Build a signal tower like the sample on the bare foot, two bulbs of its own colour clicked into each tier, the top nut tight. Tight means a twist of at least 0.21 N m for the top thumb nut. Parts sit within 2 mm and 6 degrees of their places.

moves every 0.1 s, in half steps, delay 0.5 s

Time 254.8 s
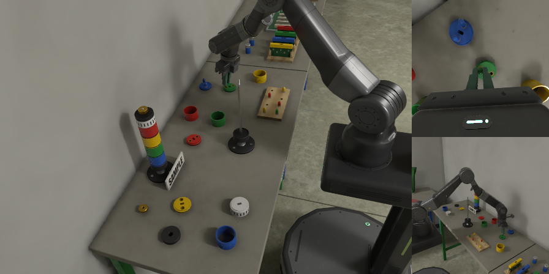C543 R498720564487599511567500575011e541599500

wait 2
R502500496
hold
R501502498
R501504498
hold
R502502496
R502504496
R501504498
hold
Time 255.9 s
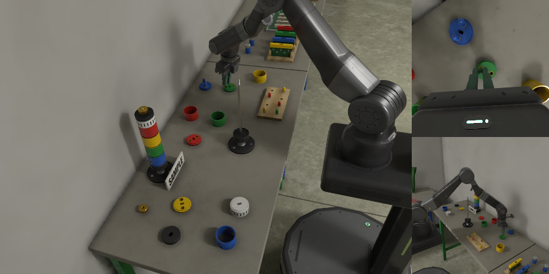C543 R498721564487599511567500575011e541599500

hold
hold
hold
hold
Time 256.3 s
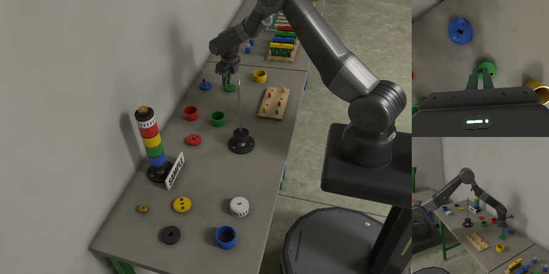C543 R498721564487599511567500575011e541599500

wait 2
R501504498
R501506498
R501508498
R503508499
R503510499
R503508499
R503508499
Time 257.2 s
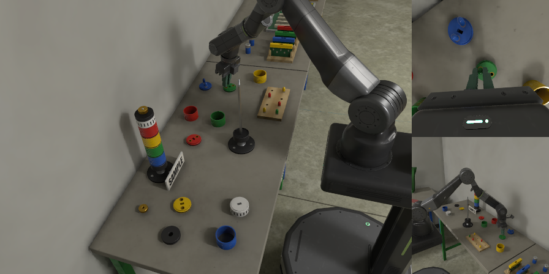C543 R498722564487599511567500575011e541600501

R503510499
hold
hold
hold
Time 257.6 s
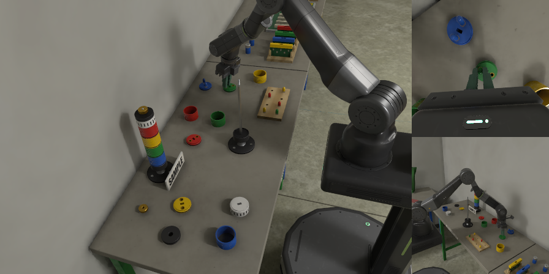C543 R498723564487599511566501575011e540600501

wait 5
R501506498
R501502498
R501498498
R501494498
R501492498
hold
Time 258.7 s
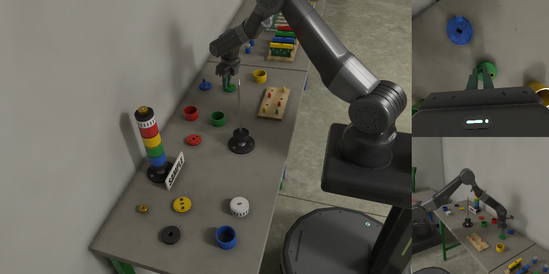C543 R498723564487599511566501575011e540600501

hold
R501496498
hold
hold
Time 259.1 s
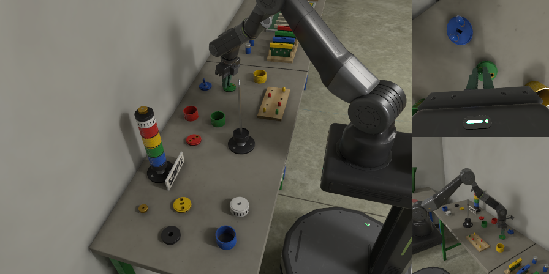C543 R498722564487599511567500575011e541600501

hold
R501500498
R501502498
R501504498
R501502498502500501515
R501500498502500501508
hold
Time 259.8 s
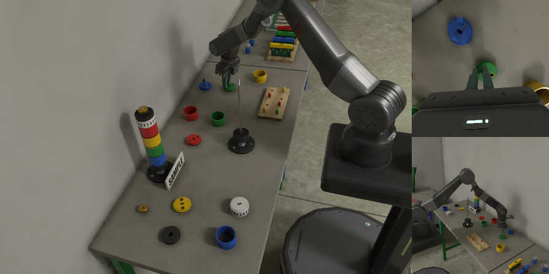C543 R498722564487599511567500575011e541600501

hold
hold
hold
hold
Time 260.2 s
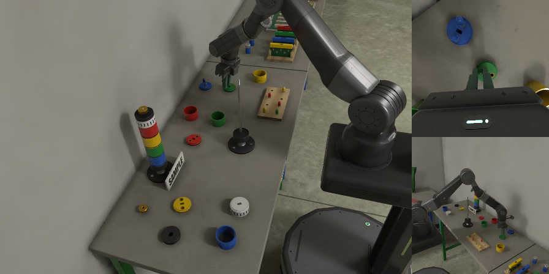C543 R498723564487598511567500575011e540600501

hold
R502484496500500500504
R502468494
R513450486
R525444472
R546456450
R561476435
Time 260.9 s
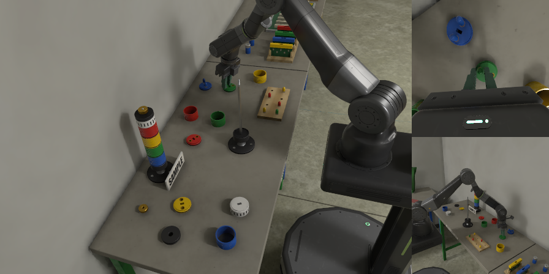C543 R498723564487599511567500575019e541600500

R569488427
R570494424
R570496424
R569498425
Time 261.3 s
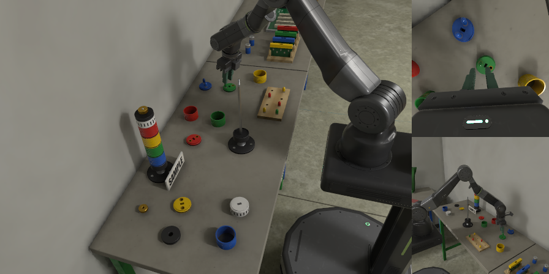C543 R503712558487598511566500575023e547589494

R569498425
R570498424
R570500424
R568502425
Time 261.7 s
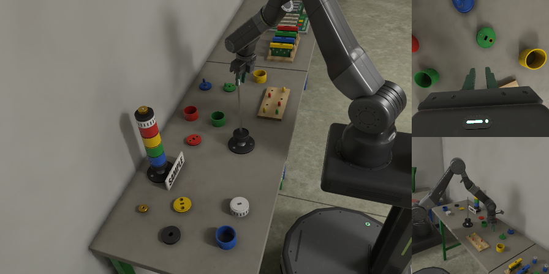C543 R517710544487598512566500575023e554579486

R560514432
R548526445500500500504
R534526462
R521518476
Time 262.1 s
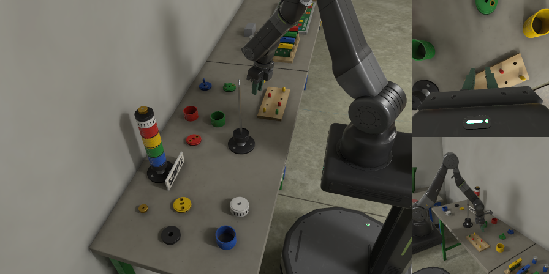C543 R532710528487598512567500575023e562571478

R510510487
R504504495500500500497
hold
R500498500
